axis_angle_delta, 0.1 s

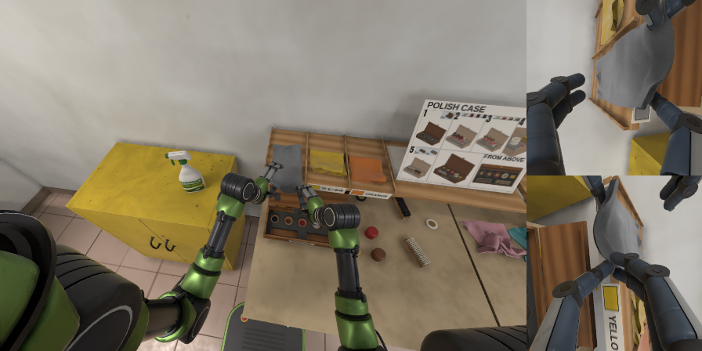R 542 -66 1145, 83 44 -34, 38 0 93, 0, tips 0 -9 147, 12 3 148, -12 4 147. L 575 28 1172, 82 -46 -34, -39 0 -92, 72, tips 0 45 145, 12 -44 147, -12 -44 147. Base. Camera 106 10 1811, 59 9 -80, 14 -99 0

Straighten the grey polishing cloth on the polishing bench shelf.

right thumb: 0.0 0.9 -0.4; index: 0.0 -0.7 -0.3; middle: 0.0 -0.5 -0.2
left position: -0.2 0.0 -0.3; gripper: 6.3; thumb: 0.0 -0.5 0.0; index: 0.0 0.5 0.0; middle: 0.0 0.5 0.0
base: 0.0 0.0 0.0
